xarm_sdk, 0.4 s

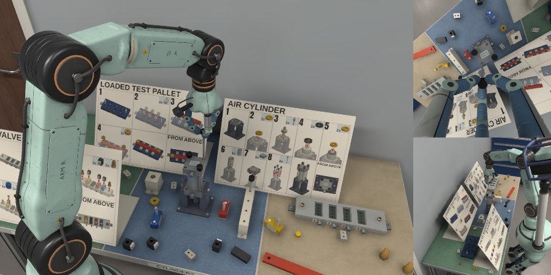R 387 -218 314, 0 1 -100, 87 49 0, 12, tips 0 -13 147, 13 7 147, -13 8 146. Base. Camera -355 -417 979, 72 18 -67, 25 -97 0
arm.set_servo_cartesian([387.2, -218.3, 313.7, 179.9, -0.4, 119.4])
arm.set_gripper_position(75)
arm.move_thumb(0.0, -12.9, 146.7)
arm.move_index(12.6, 7.2, 146.7)
arm.move_middle(-13.1, 7.9, 146.1)
base.move(0.0, 0.0, 0.0)

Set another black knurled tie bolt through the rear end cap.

arm.set_servo_cartesian([387.1, -218.2, 292.7, 179.9, -0.4, 119.4])
arm.set_gripper_position(2)
arm.move_thumb(0.0, -1.9, 141.4)
arm.move_index(-0.7, -1.4, 138.7)
arm.move_middle(-0.3, 0.2, 139.1)
base.move(0.1, 0.0, 0.0)
